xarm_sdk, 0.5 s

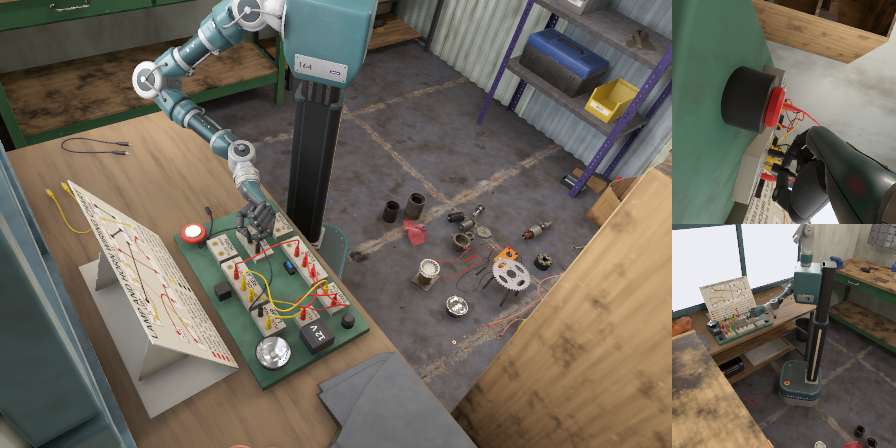R 472 -51 852, 92 -13 -38, 19 97 13, 0, tips 18 35 106, 19 56 108, 7 45 63, -10 43 56, -22 42 51. Base. Camera 1211 182 1791, -67 -3 -74, -19 97 14
arm.set_servo_cartesian([471.7, -50.6, 851.6, 161.4, 66.6, 152.0])
arm.set_gripper_position(3)
arm.move_thumb(18.1, 35.2, 106.2)
arm.move_index(18.9, 56.1, 107.8)
arm.move_middle(6.6, 45.2, 62.7)
arm.move_ring(-9.8, 42.8, 55.7)
arm.move_little(-21.7, 41.6, 50.7)
base.move(0.0, 0.0, 0.0)

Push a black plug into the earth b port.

arm.set_servo_cartesian([471.9, -51.1, 849.3, 161.3, 66.6, 151.9])
arm.set_gripper_position(0)
arm.move_thumb(18.4, 40.2, 103.5)
arm.move_index(19.6, 52.0, 105.7)
arm.move_middle(6.6, 44.4, 63.5)
arm.move_ring(-9.9, 42.9, 55.4)
arm.move_little(-21.4, 41.7, 50.7)
base.move(0.1, 0.0, 0.0)
